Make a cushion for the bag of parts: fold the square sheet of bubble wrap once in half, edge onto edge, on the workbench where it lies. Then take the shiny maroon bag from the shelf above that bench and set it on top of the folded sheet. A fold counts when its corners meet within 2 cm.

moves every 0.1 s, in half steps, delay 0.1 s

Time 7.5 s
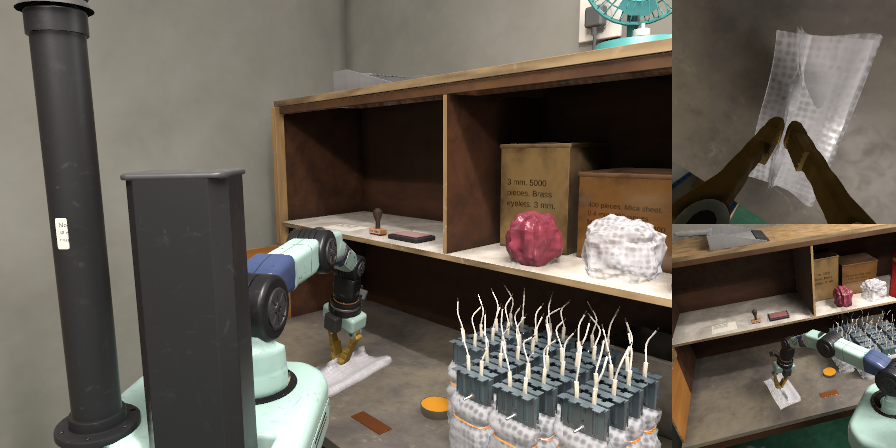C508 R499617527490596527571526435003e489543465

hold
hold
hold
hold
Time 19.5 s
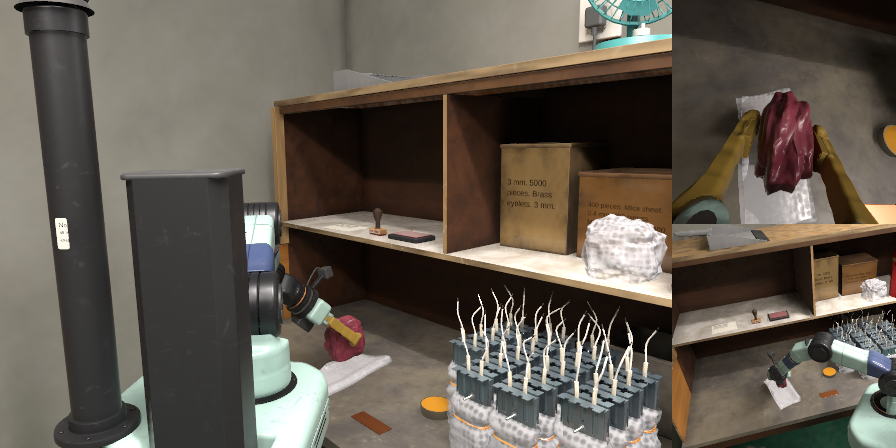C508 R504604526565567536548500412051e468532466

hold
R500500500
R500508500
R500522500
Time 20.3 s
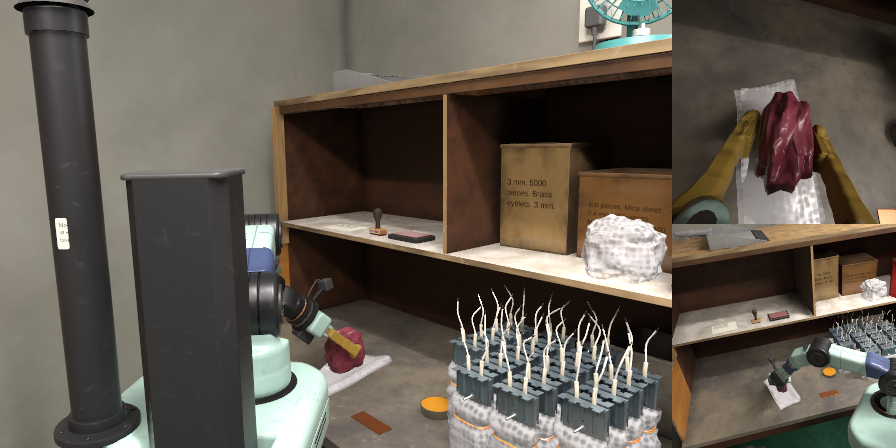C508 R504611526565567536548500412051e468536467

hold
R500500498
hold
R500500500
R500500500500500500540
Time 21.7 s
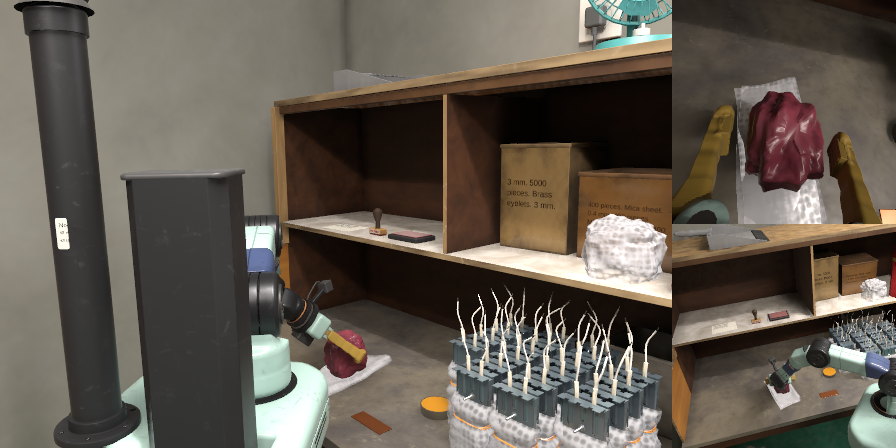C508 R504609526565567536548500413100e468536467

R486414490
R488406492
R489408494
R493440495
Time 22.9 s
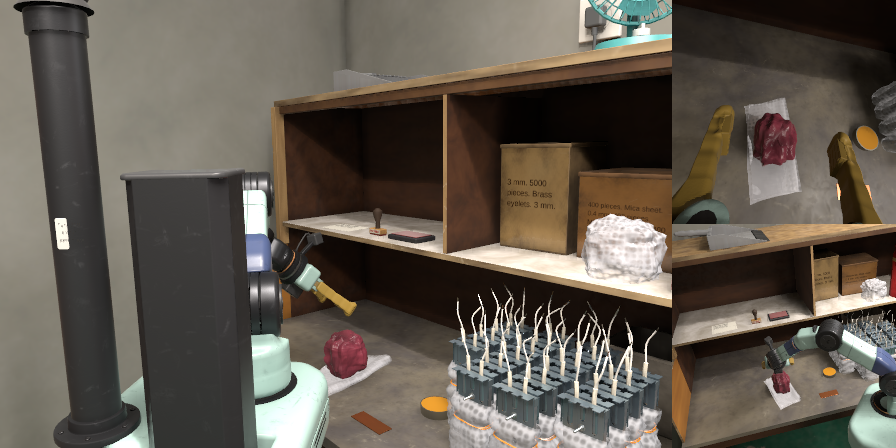C508 R500584524565567536548500413100e466519459

hold
hold
hold
hold
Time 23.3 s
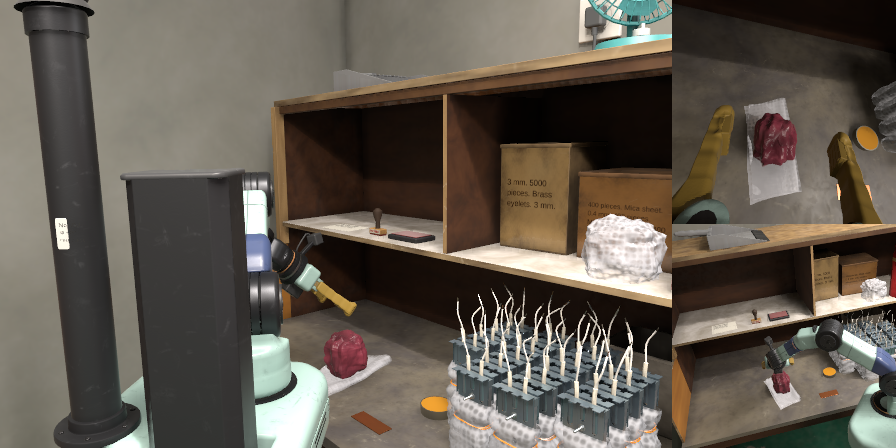C508 R500584524565567536548500413100e466519459

done
